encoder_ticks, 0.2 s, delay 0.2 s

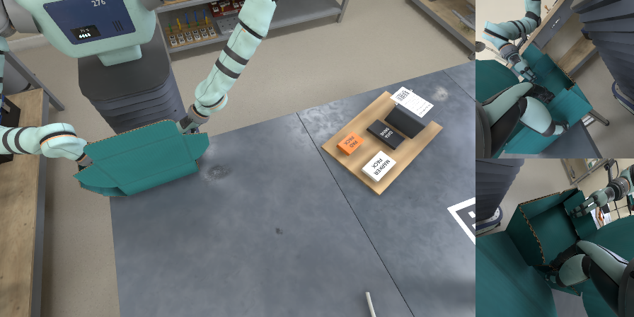R joints 48 40 -46 110 83 -86 -9, 456 -79 800, 26 -17 -95, -3 98 -19, 0, tips 13 33 104, 18 42 105, 5 43 104. L joints 103 64 -128 119 160 -6 -85, 392 140 802, 1 -6 -100, -12 99 -7, 43, tips 13 -19 104, 18 -73 105, 4 -75 105. Torso joints 206. Base. Camera 868 176 1483, -46 14 -88, 31 95 -2
2595,2505,1528,3302,2994,1067,1942,0,13,33,104,18,42,105,5,43,104,3221,2781,587,3402,3866,1983,1081,43,13,-19,104,18,-73,105,4,-75,105,206,0,0,2048

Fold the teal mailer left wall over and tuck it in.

2590,2502,1525,3293,2989,1070,1934,0,17,65,86,15,21,93,4,35,100,3235,2785,571,3422,3864,2015,1087,39,13,-18,104,18,-66,105,4,-73,105,206,0,0,2048
